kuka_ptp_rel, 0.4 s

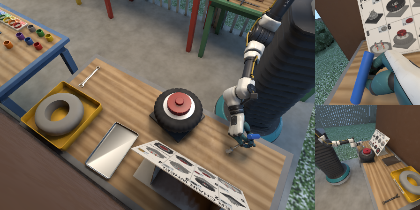R joints 15 15 71 75 -30 0, 593 -221 81, 43 77 -48, 90 -42 13, 0, tips 15 43 123, 24 49 125, 6 51 123, -10 43 56, -22 42 51. Torso joints 462. Base. Camera 974 -519 887, -49 -15 -86, -28 96 -1

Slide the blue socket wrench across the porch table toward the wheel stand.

PTP_REL {A1 2.08, A2 -4.14, A3 0.99, A4 -22.75, A5 -6.00, A6 5.60}
